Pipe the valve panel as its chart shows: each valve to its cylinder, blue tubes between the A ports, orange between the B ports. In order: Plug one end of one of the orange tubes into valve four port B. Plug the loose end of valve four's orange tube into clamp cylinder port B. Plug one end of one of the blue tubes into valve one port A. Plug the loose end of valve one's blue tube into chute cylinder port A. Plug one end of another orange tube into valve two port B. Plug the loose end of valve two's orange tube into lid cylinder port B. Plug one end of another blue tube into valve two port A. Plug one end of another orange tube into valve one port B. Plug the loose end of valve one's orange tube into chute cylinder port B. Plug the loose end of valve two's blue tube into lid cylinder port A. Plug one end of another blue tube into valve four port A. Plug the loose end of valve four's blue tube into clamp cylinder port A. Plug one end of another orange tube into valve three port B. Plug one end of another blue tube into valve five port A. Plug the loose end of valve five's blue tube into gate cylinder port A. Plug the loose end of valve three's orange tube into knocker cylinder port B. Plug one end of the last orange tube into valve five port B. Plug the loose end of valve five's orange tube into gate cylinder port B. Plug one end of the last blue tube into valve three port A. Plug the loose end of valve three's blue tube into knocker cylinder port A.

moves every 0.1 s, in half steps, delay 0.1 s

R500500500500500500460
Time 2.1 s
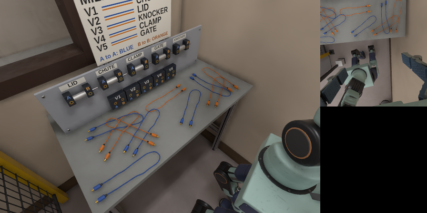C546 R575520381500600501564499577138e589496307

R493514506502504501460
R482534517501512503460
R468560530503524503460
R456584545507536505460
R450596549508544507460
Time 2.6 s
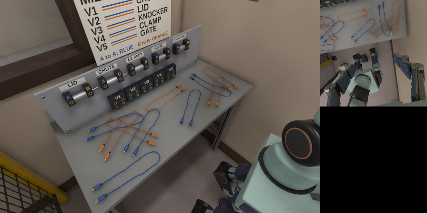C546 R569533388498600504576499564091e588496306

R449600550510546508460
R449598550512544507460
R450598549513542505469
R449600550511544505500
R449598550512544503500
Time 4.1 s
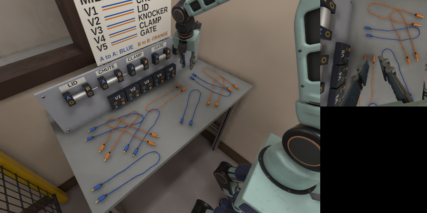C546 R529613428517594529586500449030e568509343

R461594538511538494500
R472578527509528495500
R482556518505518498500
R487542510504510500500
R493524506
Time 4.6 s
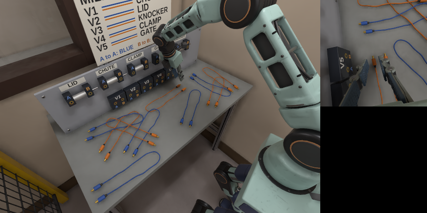C546 R520635436529591528568500427030e548530357

R497506501
R500500500
hold
hold
R500512500
R501532498500502500500
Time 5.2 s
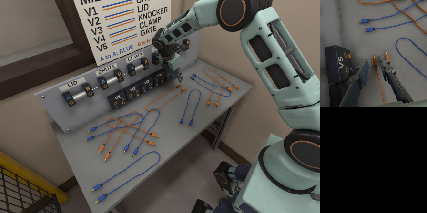C546 R519636437529591529569501427030e547530357

R501544498501504498500e492522514
R501546498e491522516
R502540501e491518511
R500530500
R500516500
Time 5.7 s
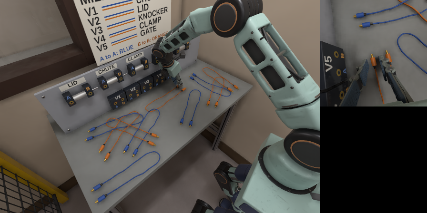C546 R520647436530591528567501426030e544536360

R500506500
hold
hold
R500504500500500500490
R500504500500500500490
R500504500499500502472
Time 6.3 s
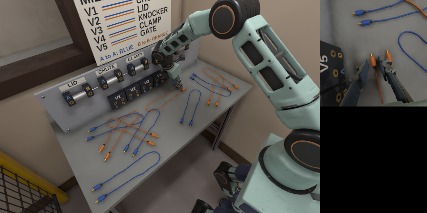C546 R520649436530591529567501426023e544536360

hold
hold
hold
R501496498
R507476492
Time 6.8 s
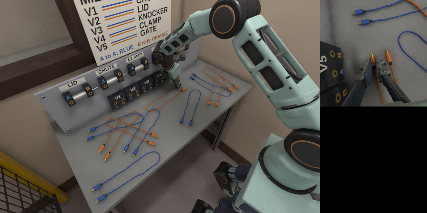C546 R520649436530591528567501426012e545535360

R515454485501494498500
R518440477500472500500
R518438477500450500500
R515444478501440498500
R510450480499436497500
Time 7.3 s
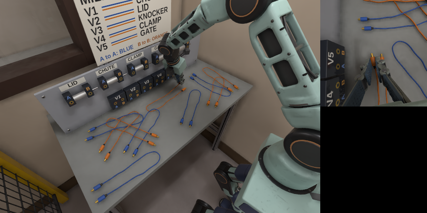C546 R523637432523591535581502442012e552522352

R506452481498436499500
R499452480498436499500
R482460480500434500500
R467474485500434500500
R457494493500434500500
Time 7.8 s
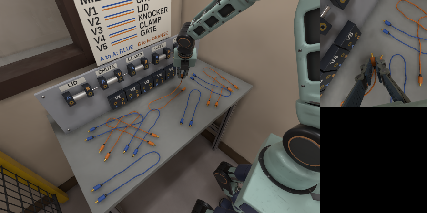C546 R522623425497590543600500507012e571508342

R455514505500436500500e542516541
R456530517500434500500
R462538523499440502500
R466542529501460503500
R470546531501480503500
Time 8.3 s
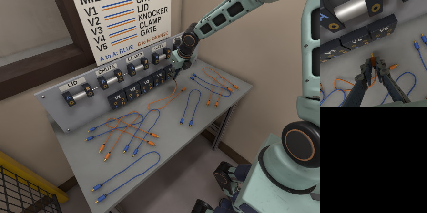C546 R511629429474590534579499561012e580516357

R477538525
R487524516
R493510506
hold
R500500500
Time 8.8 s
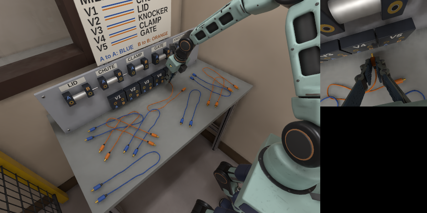C546 R506636434472590533576500565012e578521363

hold
R499500502
R492500510499498497500
R484500517497498497500
R484502517
R490500513
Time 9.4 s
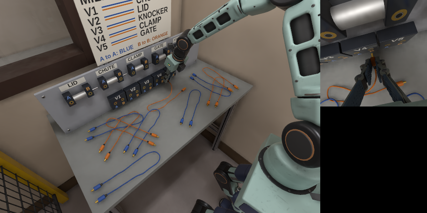C546 R505636436473591532575499566012e577524365

R488496513
R487496516
R481496520
R483494521
R484496519
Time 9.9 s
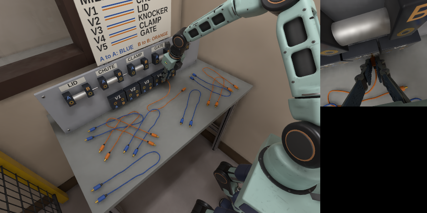C546 R502636439474592530575499566012e575527368

R488498513
R500498500
R507500492
hold
R507498492
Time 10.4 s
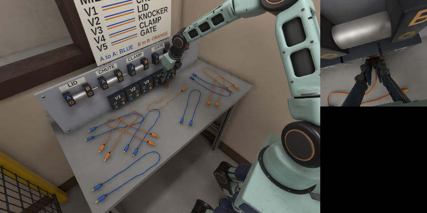C546 R501636439472590533575499566012e575526367

hold
hold
R505498493499500497518
R504498495
R504498495498500499500
hold
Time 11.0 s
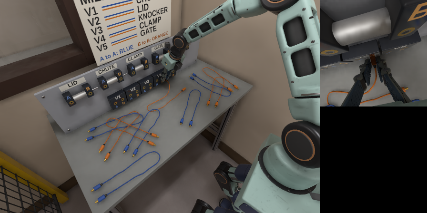C546 R502636439473591532575499566027e576526366

R503502497
R505498493
R512480486
R521460476500504500500
R529452471500526500500
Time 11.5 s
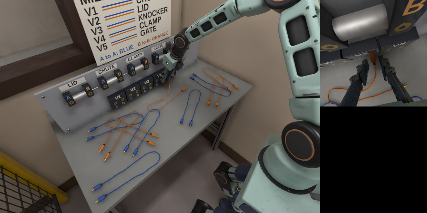C546 R504633436473591532576499565030e578521362

R532458470500548500500
R532466474498562499500e461460437
R534472481498568499500e458474448
R538482487499572497500e458484461
R541492491499570497500
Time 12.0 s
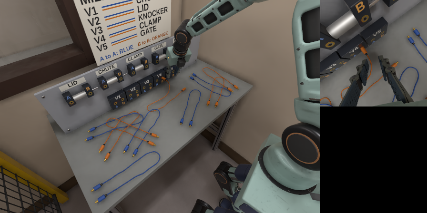C546 R512624430489591540596501526030e571512349

R543506496500570500500
R541516500500570500500
R534528501499572497500
R526536500499568497500
R518536499500558500500
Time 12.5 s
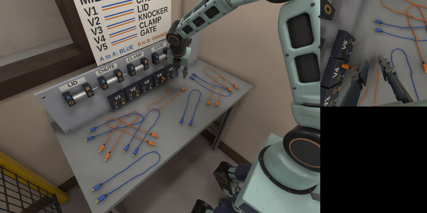C546 R524627428519592536589500454030e557517348

R512530498502544501500
R509528499501524498500
R506530500500510500500
R504518502
hold
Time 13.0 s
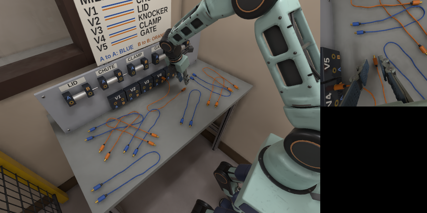C546 R527635428528591529572500431030e552521351

hold
hold
hold
R499520497501500498500
R500540496e490518513
R499548497
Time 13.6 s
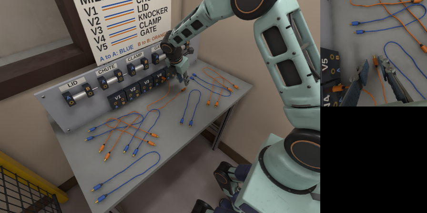C546 R527637428528591530572501431030e551522352

R501544498
R500536500
R500526500
R500512500
hold
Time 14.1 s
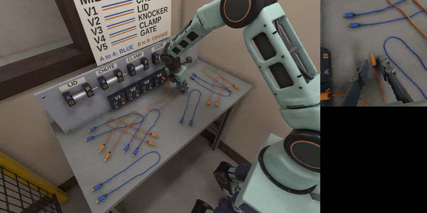C546 R527648428528591530572500431030e548527355

hold
R500500500500498500470
hold
hold
hold
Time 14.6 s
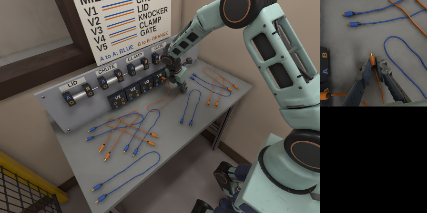C546 R527649428528591530573500431012e548527355

hold
hold
R500496500
R500476500
R503450497500496500500
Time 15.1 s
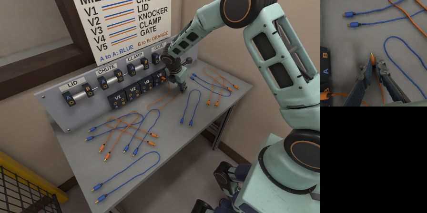C546 R527648428528591530573500431012e548527355

R502422494500478500500
R499406491500456500500
R493402486498442499500
R484410481498438499500
R468416472498436499500
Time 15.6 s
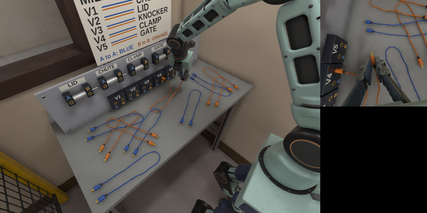C546 R526625425516591538592501461012e559513345

R458422461498436499500
R446436457498436499500
R440446452498436499500
R433456453500438500500
R426462459500436500500
